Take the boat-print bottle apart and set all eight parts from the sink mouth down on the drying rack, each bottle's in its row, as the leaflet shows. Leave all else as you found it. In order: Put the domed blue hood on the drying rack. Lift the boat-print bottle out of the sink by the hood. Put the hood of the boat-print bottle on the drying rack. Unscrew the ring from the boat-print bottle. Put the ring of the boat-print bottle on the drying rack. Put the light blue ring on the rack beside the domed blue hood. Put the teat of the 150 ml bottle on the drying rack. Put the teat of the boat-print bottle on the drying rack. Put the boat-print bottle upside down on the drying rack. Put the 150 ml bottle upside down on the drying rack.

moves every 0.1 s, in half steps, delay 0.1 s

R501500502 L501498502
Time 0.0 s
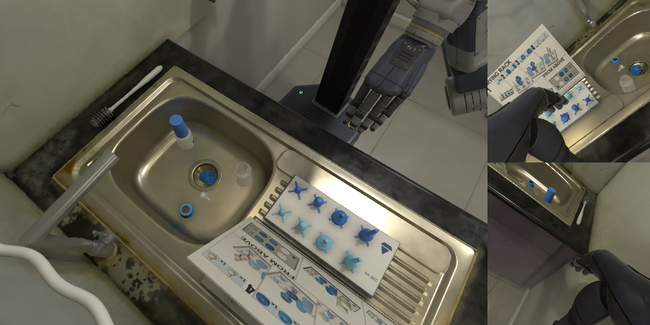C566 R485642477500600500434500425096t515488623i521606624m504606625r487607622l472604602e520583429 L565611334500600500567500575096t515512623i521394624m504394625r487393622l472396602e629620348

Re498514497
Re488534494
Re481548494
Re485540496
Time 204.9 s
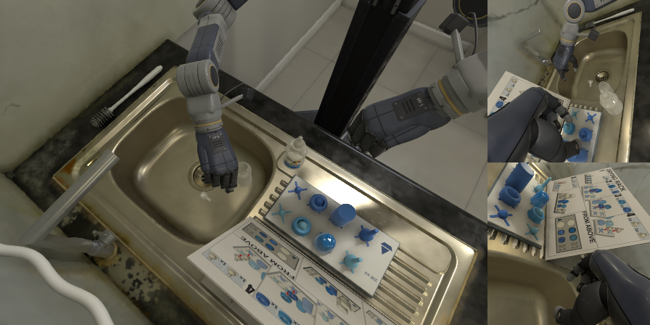C566 R487647307485596477541485410027t515518624i515576625m506543575r490540566l479539560e483619417 L559609312500600501599499511016t515475625i516432625m506456574r490460566l478461559e663567313

R464516513506542489500 L479510519499498501500
R464514513505540490500 L481510517499496501500e476518482
R464516513505540490500 L478510517e473522479
R468528512505540490500 L475514520500496500500
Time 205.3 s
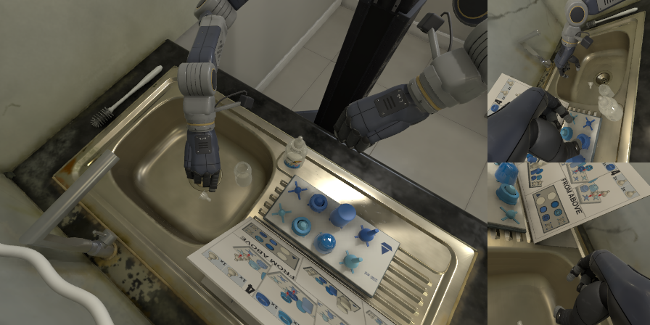C566 R479651310487598486511487401027t515518624i515576625m506543575r490540566l479539560e483620419 L554612315500600500599500513016t515475624i516432625m506456574r490460566l478461559e658567310

R474546510506538492500 L469518522500496500500
R478558509506534492500 L467520524500494500500
R477564507503534492500 L466518525500494500500e455518476
R477562507503534492500 L466518525500494500500e449528476
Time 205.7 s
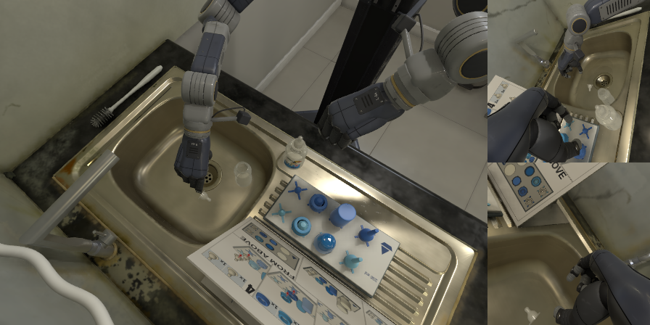C566 R473660312492599493482492402027t515518624i515576625m506543575r490540566l479539560e486624419 L548616319500600500599500516016t515475624i516432625m506456574r490460566l478461559e650567306

R478562509506534492500 L464520526499494501500e450512480
R478562509505534493500 L464522526499494501500
R480562507505534493500 L466522528500494500500
R483560507503526495500 L472524522500496500500
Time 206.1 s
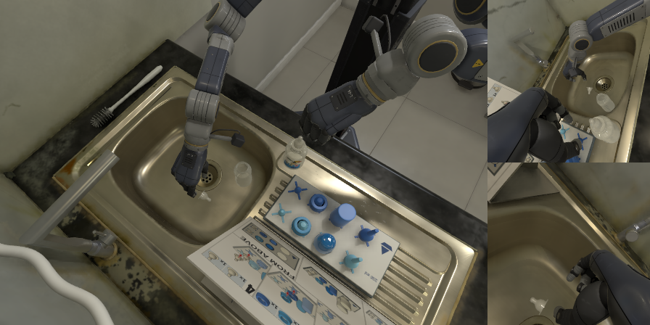C566 R468674314497600498457497410027t515518624i515576625m506543575r490540566l479539560e489627417 L540620324500600500598500521016t515475624i516432625m506456574r490460566l478461559e639570301

R493558504 L484526515
R500560503500502500500 L491530511
R501558501e509504489 L494530511
R503548503e508502488 L495526510
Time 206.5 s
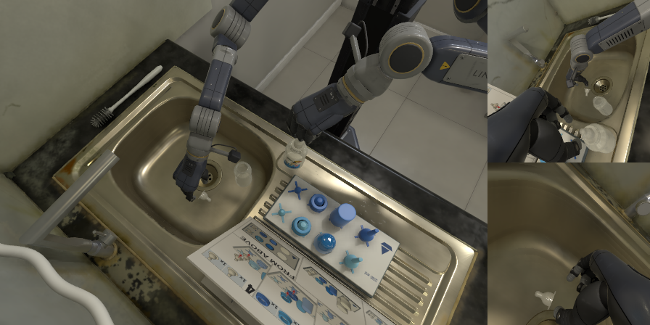C566 R466688314500600500446500416027t515518624i515576625m506543575r490540566l479539560e493630414 L535626328500600500597500523016t515475624i516432625m506456574r490460566l478461559e633573300

R501532501e508502491 L497520505
R501524501e506500492 L500516503
R503520503 L501516501
R503518503 L501516501
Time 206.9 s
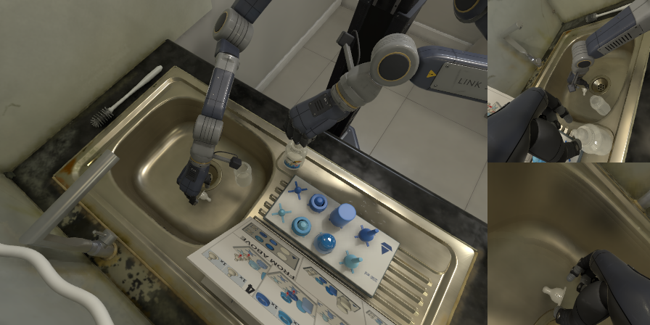C566 R466697314500600500446500416027t515518624i515576625m506543575r490540566l479539560e494630413 L535632329500600500597500523016t515475624i516432625m506456574r490460566l478461559e631576299

R501520501 L501516501e497502500
R501514501 L501510501e497500500
R500504503 L501504501
hold
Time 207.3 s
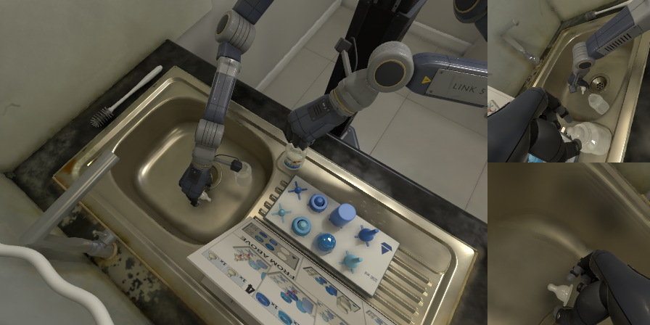C566 R466701314500600500446500416027t515518624i515576625m506543575r490540566l479539560e496630411 L535635328500600500597500523016t515475624i516432625m506456574r490460566l478461559e631577299

hold
hold
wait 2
R501498501 L500500500
hold
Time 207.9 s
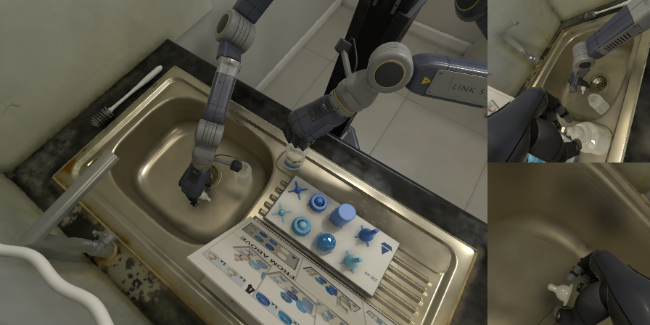C566 R466701314500600500446500416027t515518624i515576625m506543575r490540566l479539560e496630411 L535635328500600500597500523016t515475624i516432625m506456574r490460566l478461559e631577299

hold
R501498501
hold
Rt500504500i500497500 Lt500496500i499503500
R503500503t500505500i500496500 Lt500495500i499504500
R504500504i500496500 Li500504500
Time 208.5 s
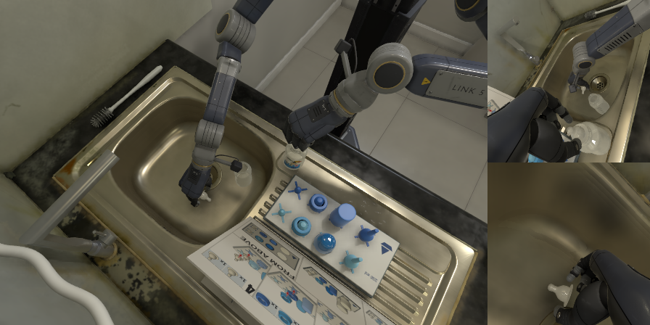C566 R466701314500600500446500416026t515518624i515576625m506543575r490540566l479539560e496630411 L535635328500600500597500523015t515474624i515433625m506456574r490460566l478461559e631577299

Rt500503500i500496500 Lt500496500i500505500
Rt500503500i500496500 Lt500497500i500505500
Rt500503500i500496500 Lt500497500i500505500
Rt500503500i500496500 Lt500497500i501505500
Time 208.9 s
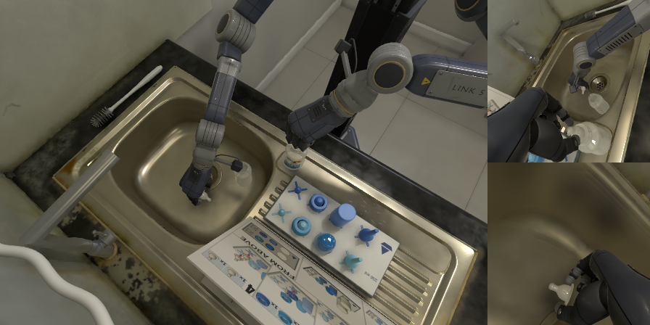C566 R466701314500600500446500416018t515524624i515570625m506543575r490540566l479539560e496630411 L535635328500600500597500523006t515468624i515439625m506457574r490460566l478461559e631577299

Rt500503500i500496500 Lt500497500i501505500
Rt500503500i500496500 Lt500496500i501505500
Rt500503500i500496500 Lt500501500i500501500
Rt500504500i500496500 Lt500496499i500505498m500500499r500500499
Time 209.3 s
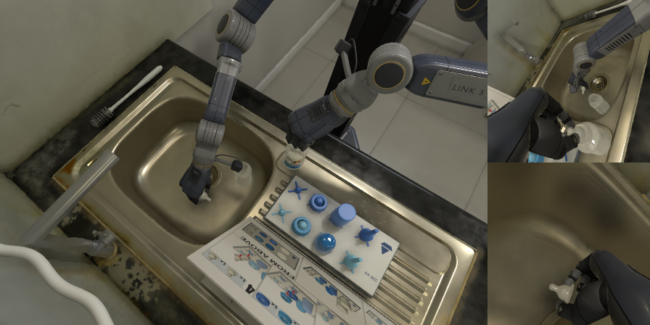C566 R466701314500600500446500416012t516527624i515565625m506543575r490540566l479539560e496630411 L535635328500600500597500523001t515466624i516443626m506457574r490460566l478461559e631577299

Ri500496500 Lt501493498i501507497m500500497r500500497l501500497
Rt499500500i500499500
Rt500504499i501496499m500500498r500500499l500500499 Lt501492498i501506498m500500497r500500497
Rt500507498i501493498m500500497r500500497l501500497 Lm500500497r500500497l500500498
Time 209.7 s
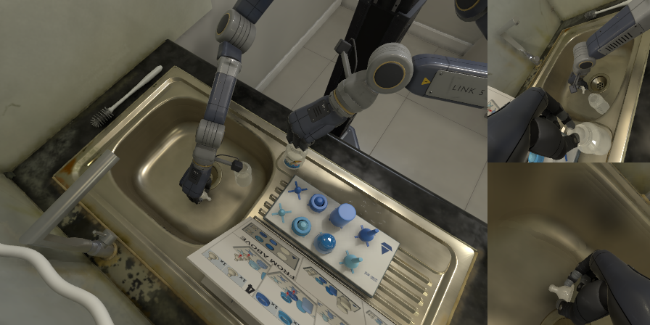C566 R466701314500600500446500416010t515528624i515564626m506543575r490540566l479539560e496630411 L535635328500600500597500523000t515466624i516445625m506456572r490460563l479461557e631577299

Rm500500497 Lm500500497l500500498
Rt500507498i500493498m500500497r500500497l501500497 Lm500500497r500500497l500499498
Rt501507499m500500497r500500497l500500497
R501494501m500500497 L501494501m500500497r500499498l500499498
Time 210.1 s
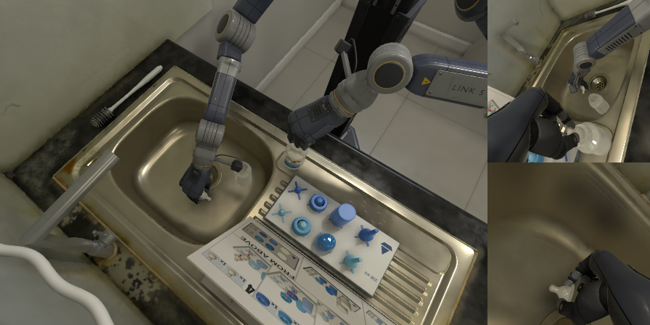C566 R466701314500600500446500416009t515530624i515563625m506544571r490540563l479539557e496630411 L535635328500600500597500523000t515465624i516444625m506456568r490460561l479460555e631577299

R500488503m500500497r500500497l500500498 L500490503
R500484503 L500490503
R501484501m500500497r499501498l500501498 L501490504m500499498r500499499l500499499
R500486503 L503490503
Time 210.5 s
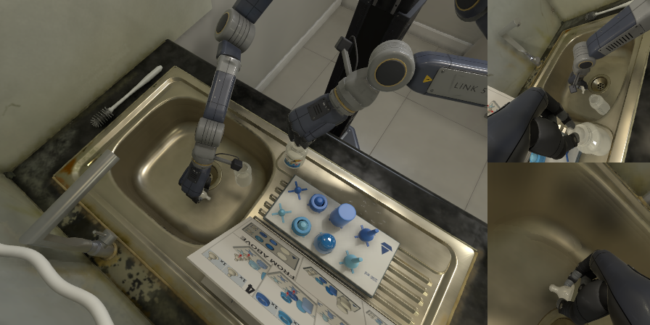C566 R466699314500600500446500416009t515530624i515563625m507544567r491540559l479539554e496630412 L534634328500600500597500523000t515465624i516444625m507456565r490459559l478459553e631576299

R500484503 L501490501
R501484501m500501498r500501499l500501499 L501490501
R501486501 L500490503
hold
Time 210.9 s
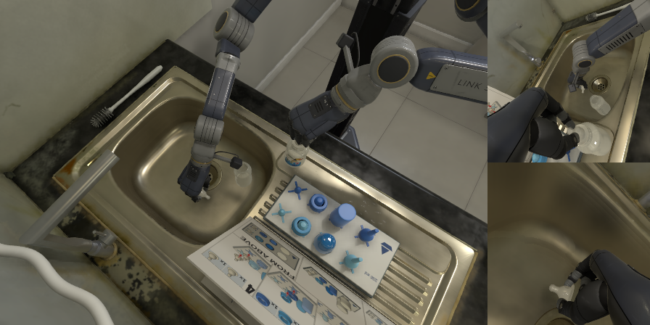C566 R466696314500600500446500416009t515530624i515563625m507544565r490541558l478541552e495630413 L535632328500600500597500523000t515465624i516444625m507455564r490459558l478458552e631575299

hold
L501498501
hold
hold
L501502501
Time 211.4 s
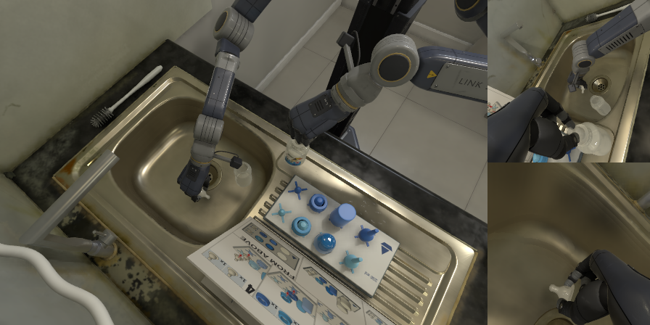C566 R466696314500600500446500416009t515530624i515563625m507545564r490541557l478541552e495630413 L535631328500600500597500523000t515465624i516444625m507455564r490459558l478458552e631575299

L501508501
L500510503
L500508503
L501508501
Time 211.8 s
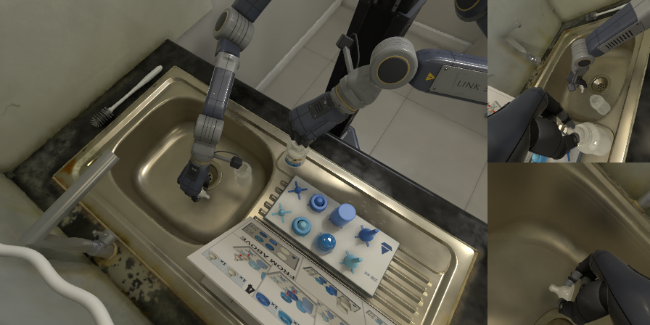C566 R466696314500600500446500416009t515530624i515563625m507545564r490541557l478541552e495630413 L535633328500600500597500523000t515465624i516444625m507455564r490459558l478458552e631576299

L501508501
L501508501
L501508504
L501506504
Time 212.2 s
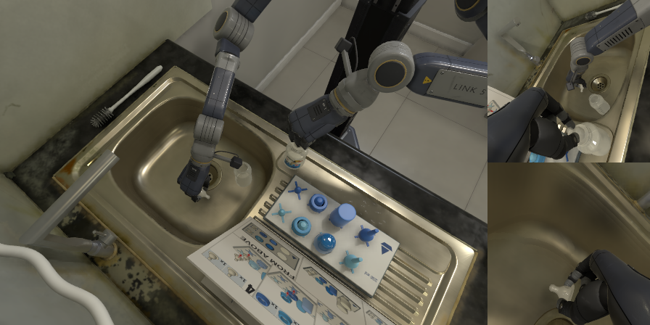C566 R466696314500600500446500416009t515530624i515563625m507545564r490541557l478541552e495630413 L534634328500600500597500523000t515465624i516444625m507455564r490459558l478458552e631577299

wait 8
Lt500496499i500503499
Lt500499500i500501500
Lt500501500i500499500
Lt500503500i500497500
Lt500504500i499496500
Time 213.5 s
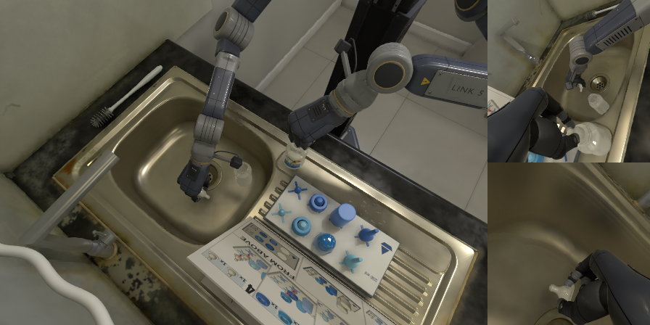C566 R466696314500600500446500416009t515530624i515563625m507545564r490541557l478541552e495630413 L535635328500600500597500523002t515466624i516444626m507455564r490459558l478458552e631578299

Lt500507500i499491500m500500502r500500502l500501501
Lt500506500i499491500m500499504r500502503
L501498501m500501506r500503504l501502503
Li500496500m500500504r500502503l501502503
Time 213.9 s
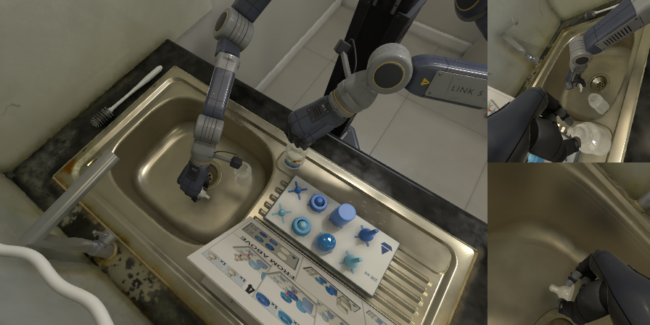C566 R466696314500600500446500416009t515530624i515563625m507545564r490541557l478541552e495630413 L535635328500600500597500523013t515473624i515435625m507455566r490459560l478459553e631578299

Lr500500502l501502503
Lm500500502r500500502l501501503
Ll500500502
Lm500500502r500500502
Lm499500502r500499501l500500501
Lr500499501l500500501
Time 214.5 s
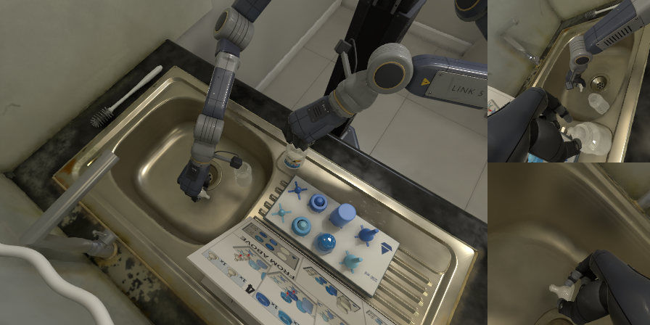C566 R466696314500600500446500416009t515530624i515563625m507545564r490541557l478541552e495630413 L535635328500600500597500523016t515474624i515431625m506456573r490461565l479462558e631578299

Lr500499501l500500501
Lm500501501l500499501
R503486503499500499500 L500494503
R503462503497500497500 L500484503
R504444504498500494500 L501474501
R504436507496500493500 L503472503
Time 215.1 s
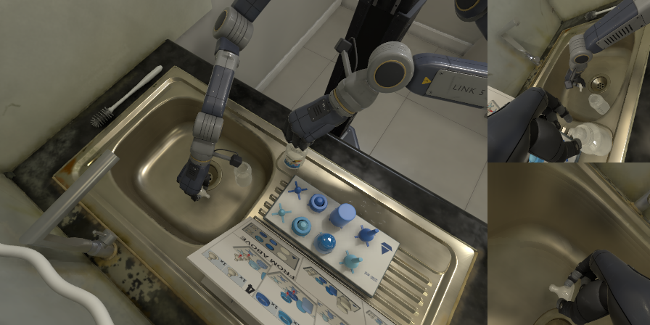C566 R466694314500600499446500416009t515530624i515563625m507545564r490541557l478541552e494630414 L534635328500600500597500523016t515474624i515431625m506457574r490460566l479461559e631577299

R505436506496498493500 L501472504
R507438505498498494500 L500472503
R510442505496500490500 L499474501
R515450505490500480500e488494513 L496478496500504503500
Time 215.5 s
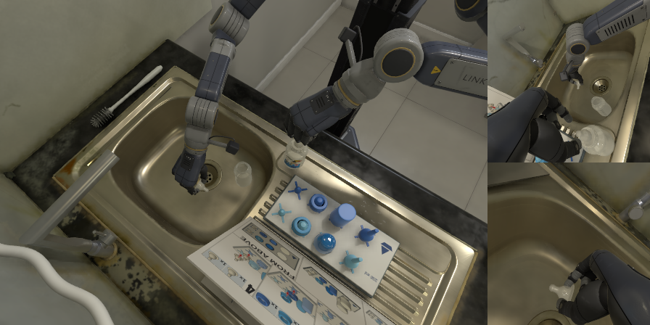C566 R468679315505600497447500415009t515530624i515563625m507545564r490541557l478541552e491629417 L535628328500600500597500523016t515474624i515431625m506457574r490460566l479461559e631574299

R515456505486498472500 L496482493500506506500
R517460504485496471500 L496482493500506506500
R520460504485498471500 L496482493501506504500
R520460504485498471500t499507498r500501500 L496482493501506504500e511498501
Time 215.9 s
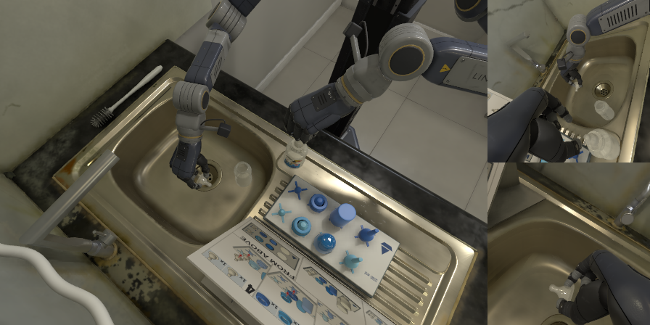C566 R471669315523597488448502414009t515530624i515563625m507545564r490541557l478541552e490629421 L533624327497600500598503519016t515474624i515431625m506457574r490460566l479461559e633574300

R517458504485498471500 L496482493500506506500e510496502
R520460504485498471500 L495482494500506506500
R520460504485498471500 L495484494501506504500
R518458503483496472500 L496484493501506504500
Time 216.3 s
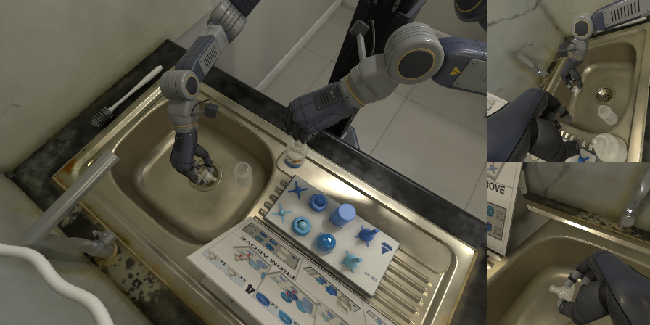C566 R476660315544587478450503414009t514530624i515563625m507545564r490542557l478541552e490630423 L532620325494600501599506515016t515474624i515431625m506457574r490460566l479461559e635573300

R518458503483498472500 L496482493500506506500
R518460503485498471500 L496482493500506506500
R522464504485496471500t502507498 L493484493501506507500
R528472502485498471500 L489490488501508507500
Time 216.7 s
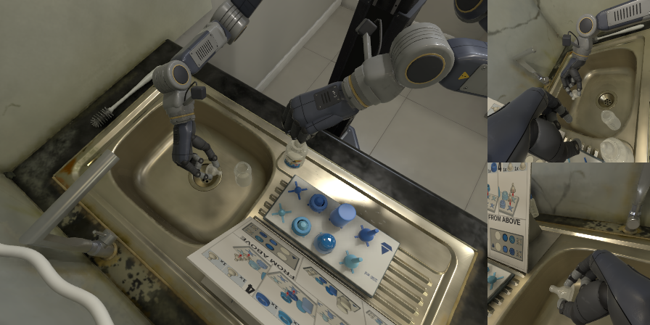C566 R481650315561573469452503412009t514530624i515563625m507545564r490542557l478541552e491632424 L531616323490599501599510510016t515474624i515431625m506457574r490460566l479461559e637575300

R534476499485498471500 L487494485501508507500
R538480498485498471500 L484494485501508507500
R538480498485498471500e518514503 L484494485501508507500
R536480498485498471500 L485496486499510508500
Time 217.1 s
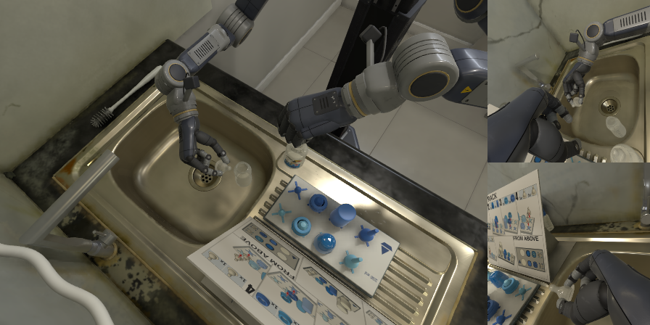C566 R487645315574556463454503411009t515530624i515563625m507545564r490542557l478541552e496636425 L528615320485599503599514505016t515474624i515431625m506457574r490460566l479461559e637579300

R536478498483498472500 L485494486499510508500
R537480497483498472500 L485494486501508507500e489514499
R538480498485496471500 L484494485501508507500e493512498
R538480498485496471500 L485496486501510507500
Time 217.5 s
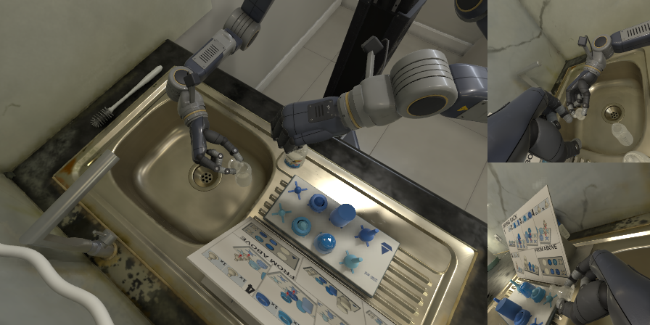C566 R495640314585534459456502410009t515530624i515563625m507545564r490542557l478541552e501639425 L524614316480598504598520498016t515474624i515431625m506457574r490460566l479461559e636582300

R540480497485498471500 L484494485499510508500
R537478497485498471500 L484492485499508508500
R534484499486498475500 L484502488500506506500
R526488499490498482500 L485518492500504503500
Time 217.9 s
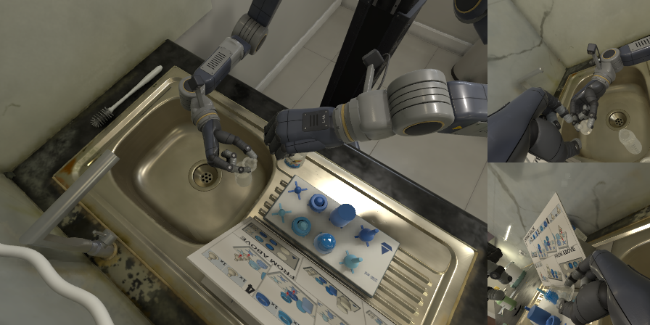C566 R504634312590510459458501409009t515530624i515563625m507545564r490542557l478541552e507644425 L520613312475597506596526492016t515474624i515431625m506457574r490460566l479461559e634587300

R518492500495500488500 L485530495
R516494500495500491500 L485532498
R513494502495500491500 L487526498e487510501
L494514500
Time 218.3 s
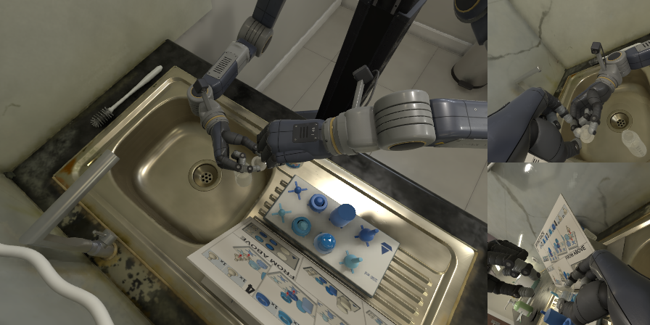C566 R509631312591495459459500409009t515530624i515563625m507545564r490542557l478541552e510646424 L516618310473596507596527489016t515474624i515431625m506457574r490460566l479461559e631591300

R503498503
hold
hold
L498502504
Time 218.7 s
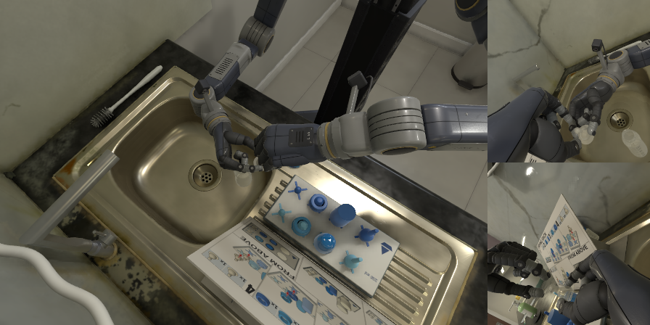C566 R510631312591493459459500409009t515530624i515563625m507545564r490542557l478541552e511646425 L515620310473596507596527489016t515474624i515431625m506457574r490460566l479461559e630591300

L494506505499500499500
L493508507
L493508507499500499500
L494510505
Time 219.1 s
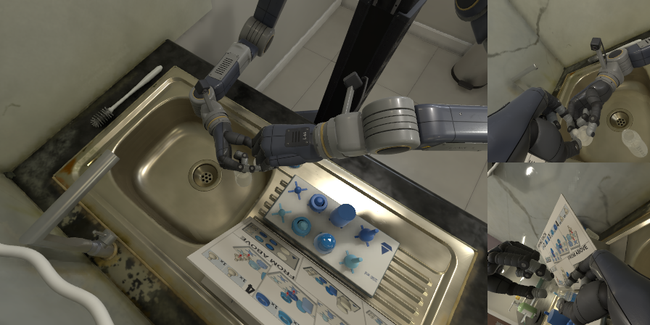C566 R510631312591493459459500409009t515530624i515563625m507545564r490542557l478541552e511645425 L514622310474596507596527489016t515474624i515431625m506457574r490460566l479461559e629591300

L496512504
L498512504
L498510504
hold
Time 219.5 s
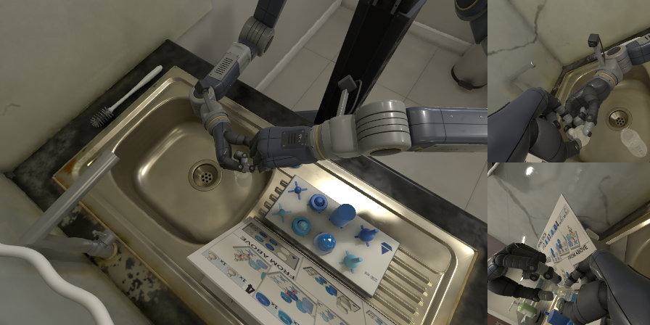C566 R510631312591493459459500409009t515530624i515563625m507545564r490542557l478541552e511645425 L513624311474596506596526489016t515474624i515431625m506457574r490460566l479461559e628593300

hold
hold
Lt501495500i500505500
hold
Lt500495500i500505500
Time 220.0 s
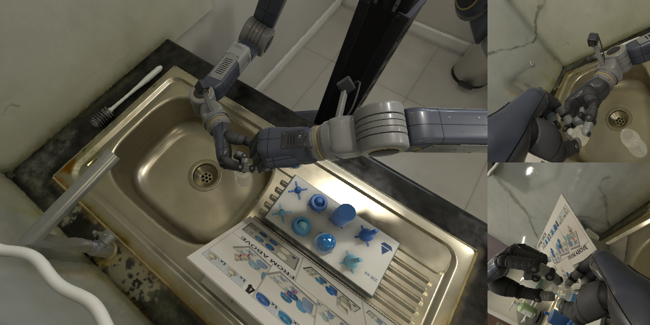C566 R510631312591493459459500409009t515530624i515563625m507545564r490542557l478541552e511645425 L513625311474596506596526489014t515473624i515432626m506457574r490460566l479461559e628593300

Lt500496500i500505500
Lt500496500i500505500
Lt500496500i500506500
Lt500496500i501506500
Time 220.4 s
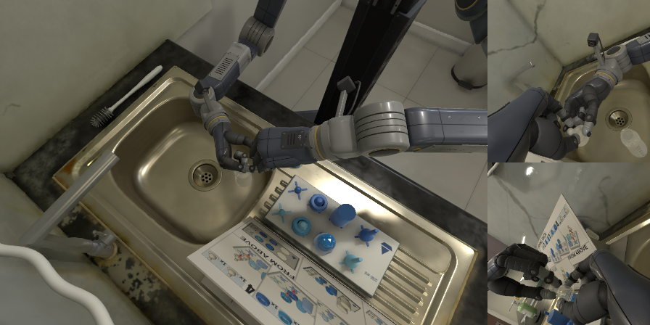C566 R510631312591493459459500409009t515530624i515563625m507545564r490542557l478541552e511645425 L513625311474596506596526489004t515467624i516440626m506457574r490460566l479461559e628593300

Lt500495500i501506500
Lt499499500i500503500
Lt500495498i501506498m500500499r500500499l500500499
Lt500493497i501507497m500500497r500500497l500500497
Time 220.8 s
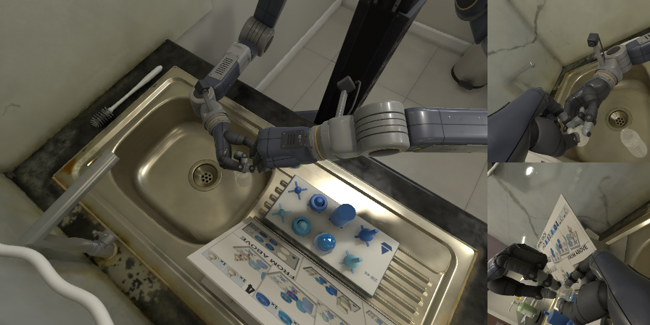C566 R510631312591493459459500409009t515530624i515563625m507545564r490542557l478541552e511645425 L513625311474596506596526489000t515465625i516443626m506457574r490460566l479461559e628593300

Lt500490497i501508497l501500497
Lm500500497r500500497
Rt499506498 Lt501491498m500500497r500500497l501499498
Lt501492498m500500497l500500498
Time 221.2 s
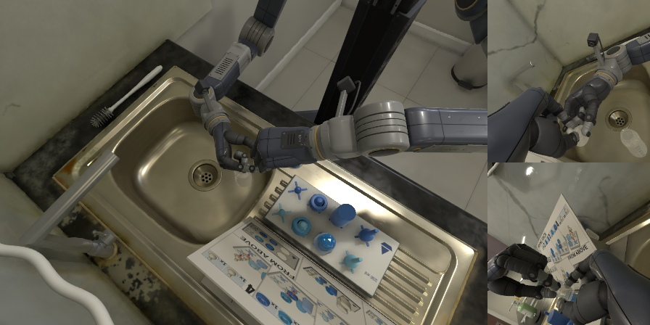C566 R510631312591493459459500409009t516530624i515563625m507545564r490542557l478541552e511645425 L513625311474596506596526489000t515464624i516444626m506457570r491460562l479461556e628593300

Lm500500497r500500497l500500498
Li501509498m500500497r499499498l500499498
Lm500500497
hold
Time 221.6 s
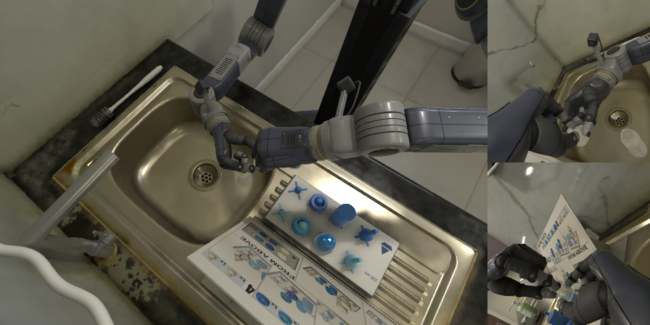C566 R510631312591493459459500409009t515530624i515563625m507545564r490542557l478541552e511645425 L513625311474596506596526489000t516464624i516444626m506456567r490460559l479460554e628593300

Rt500503499i501496499 Lm500499499r500499499l500499499
Rt501500500i500499500
Rt500498500i500501500
Rt500497500i500503500
Rt500496500i500504500
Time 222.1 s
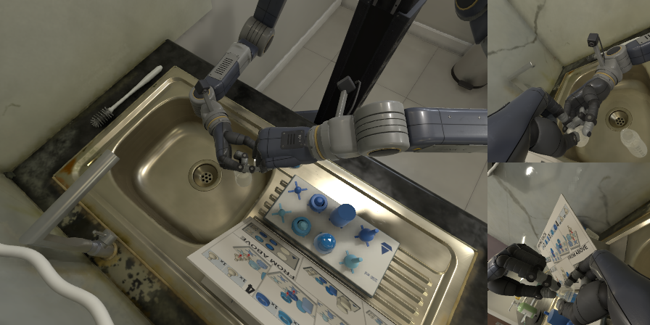C566 R510631312591493459459500409010t516529624i515564626m507545564r490542557l478541552e511645425 L513625311474596506596526489000t516464625i516445626m506456565r490459558l478458553e628593300

Rt500492500i500509500m500500502r500500502l500500502
Rt500488501i500513500m500498504r500500503
Rm500499507r500500504l501497503
Rm500499507r500500503l501498503
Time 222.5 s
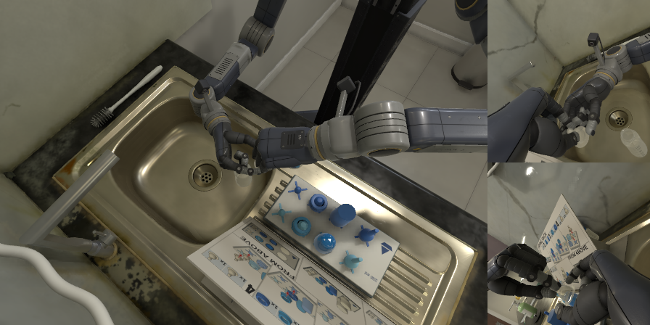C566 R510631312591493459459500409024t515520624i515574626m507544566r490542559l478541554e511645425 L513625311474596506596526489000t515464625i516445626m506455565r490458558l478458552e628593300

Rl501499503
Rm500500503r500500502l500500502
Rl500500502
Rr500500502l500500502
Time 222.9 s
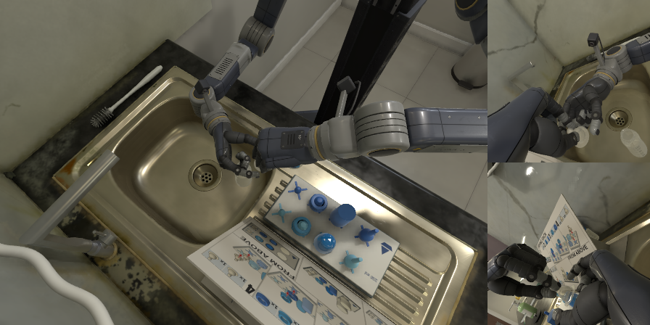C566 R510631312591493459459500409032t515514625i515579626m507543574r490542563l479539558e511645425 L513625311474596506596526489000t515464625i516445626m506455565r490459558l478458552e628593300

Rr500499501
Rr500499501l500500501
Rr500499501
hold
R498498504r500499501 L503498500
R493498507 L507498499
R485500508 L510496499
R485500508 L510496499
